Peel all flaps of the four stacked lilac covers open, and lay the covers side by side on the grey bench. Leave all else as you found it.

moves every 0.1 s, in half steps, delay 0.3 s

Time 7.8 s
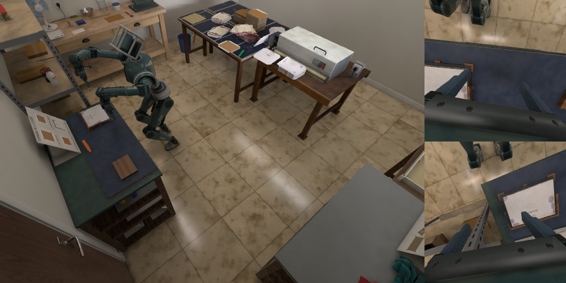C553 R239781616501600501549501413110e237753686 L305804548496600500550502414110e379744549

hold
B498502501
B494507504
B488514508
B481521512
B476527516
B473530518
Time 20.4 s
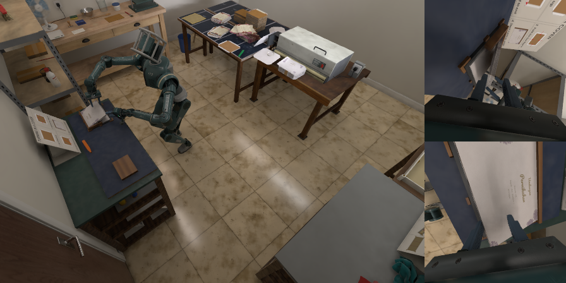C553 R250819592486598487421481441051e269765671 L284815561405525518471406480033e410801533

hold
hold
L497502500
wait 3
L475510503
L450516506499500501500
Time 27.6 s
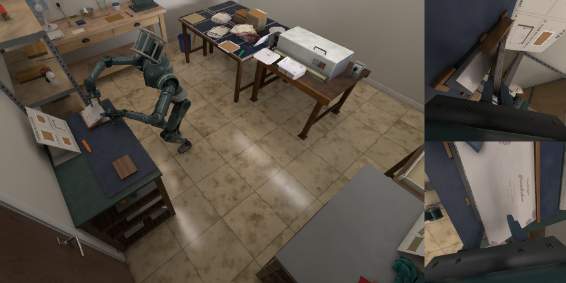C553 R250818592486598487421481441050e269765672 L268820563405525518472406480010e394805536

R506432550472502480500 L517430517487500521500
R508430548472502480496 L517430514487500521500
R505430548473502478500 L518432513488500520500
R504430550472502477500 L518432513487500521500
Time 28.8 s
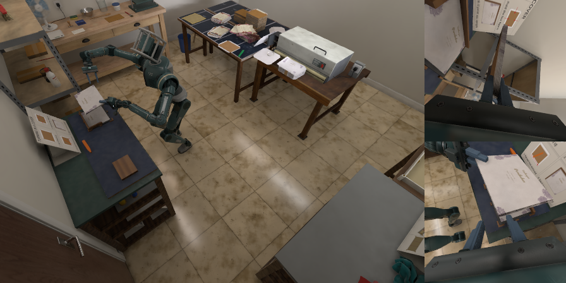C553 R255779620520576438412486454047e267766719 L276790570401502516492408461010e398814540

R514406495472502480500 L499498501602500487500
R511406494472502480500 L499498501602500487500
R510406496471502478500 L499498501603500489500
R513408496471502478500e501490499 L500500500602500487500
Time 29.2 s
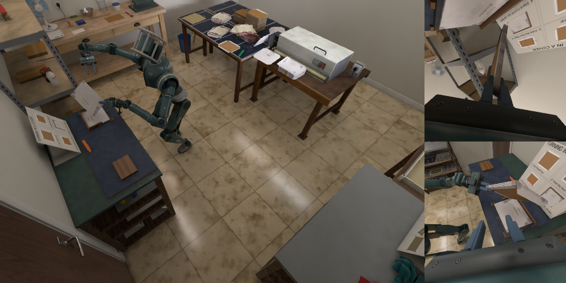C553 R258759622530557424410492458044e268765721 L276791570401499515487464408010e395827548

R513408496472502480500 L500500500602500487500
R513412499473502481500 L500498500601500489500
R508436500480500486500 L500498500601500489500
R504464501489500491500 L500498503602500487500
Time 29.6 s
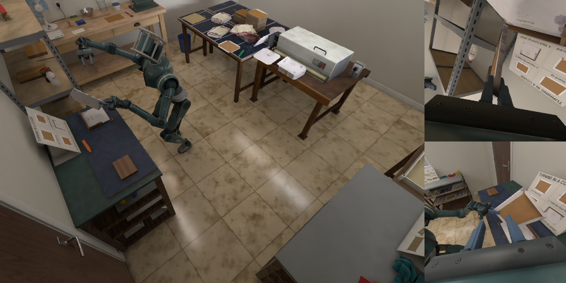C553 R261739621537534414408498460044e268763720 L275792570401498513488541410010e389838561

R503484500 L500498503602498487500
R501492499497500497500 L499498501593498490500
L499498501558500496500
R500500500 L500498500520500500500
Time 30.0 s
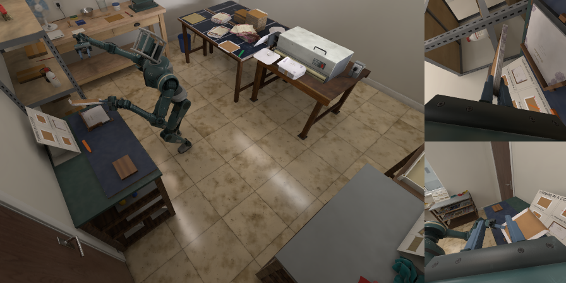C553 R262727620539521410408502461044e268763719 L276792571401499511494589456010e384843572

hold
hold
hold
hold
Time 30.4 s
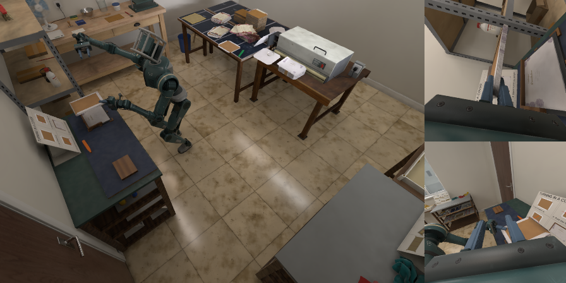C553 R262726620539519410408503461044e268763719 L275792571400499509499600500010e379845582

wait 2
B500502501
B500505503
L500498500501500501500 B501508505
B501510506
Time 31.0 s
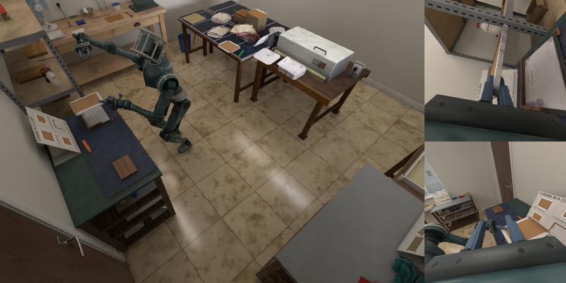C553 R263726620539519410408502461044e268763719 L276792571400499509499600499010e379845582

B501512508
B500515510
B500517511
B500520512
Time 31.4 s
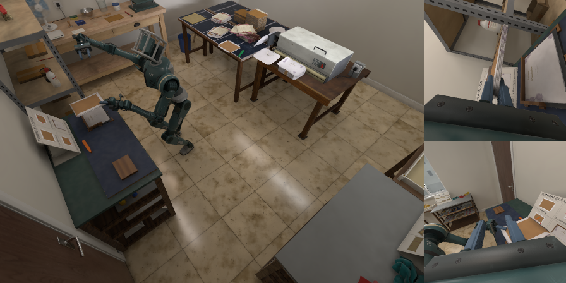C553 R265726616540519410409503460044e269763715 L278792568400499508499600500010e381845580

B501522513
B501524515
B501526516
B501528517
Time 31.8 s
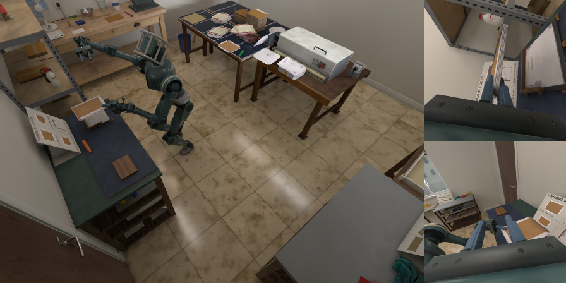C553 R271726607543519412410502457044e272763705 L286791558400499505499600500010e388845574

B501529519
B501531520
B500533520
B500534521
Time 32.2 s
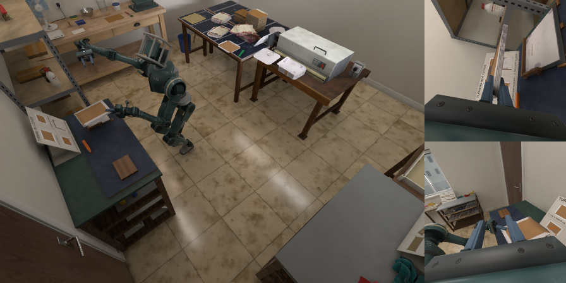C553 R282726590548519414412502452044e278763686 L299792543400499499499600500010e403845562

B501535522
B501537523
B501538524
L503498500 B501539524
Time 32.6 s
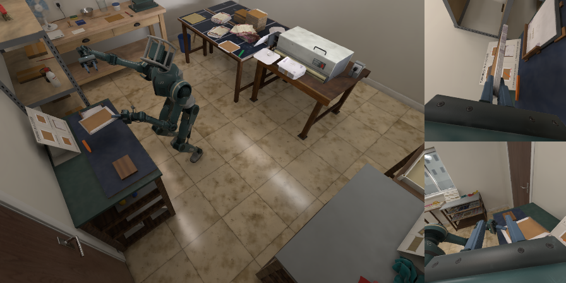C553 R295726572553519418416502446044e286763668 L316792526400499493499600500010e418845552

B501539524
B501539525
B501540525
B501540525
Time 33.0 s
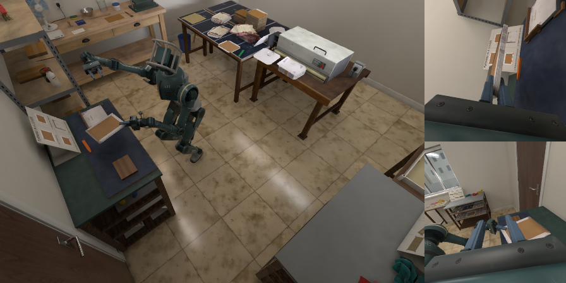C553 R312726552559519422420502440044e296763647 L336792508401499486499600500010e436845541

B500540525
B500540525
B501539525
B501539524
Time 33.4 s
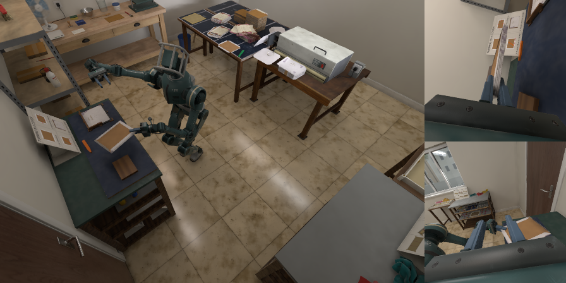C553 R329726535564519426424503435044e305763631 L356792493402499479500600500010e451845534

B501538524
B501537523
B501536523
B501536522
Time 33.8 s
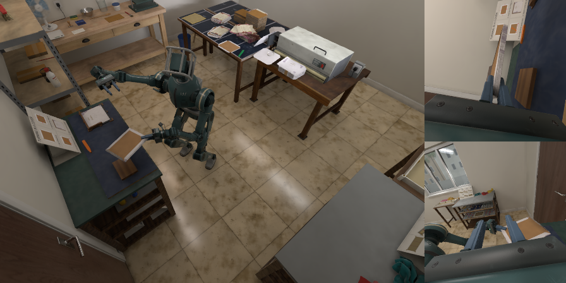C553 R351726516570519431430503429044e321763607 L382792476404500471500600500010e476845524

B501534521
B501532520
L499498501 B500531520
B500529518
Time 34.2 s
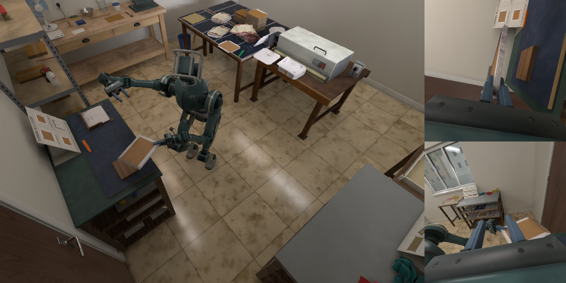C553 R371726501575519436435502424044e334763590 L405792463407499464500600500010e494845518

B501528517
B501526516
B501524515
B501521513
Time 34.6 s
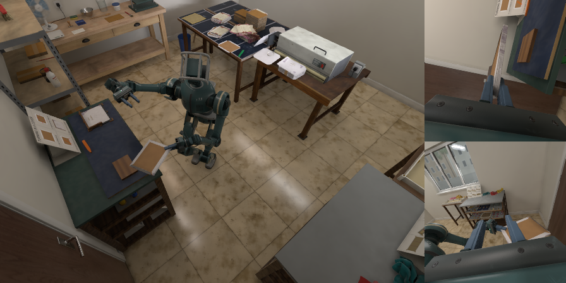C553 R387726491578519440439502421044e343763580 L422792455409499460500600500010e507845515

B501519512
B500517511
B500514509
B500512507
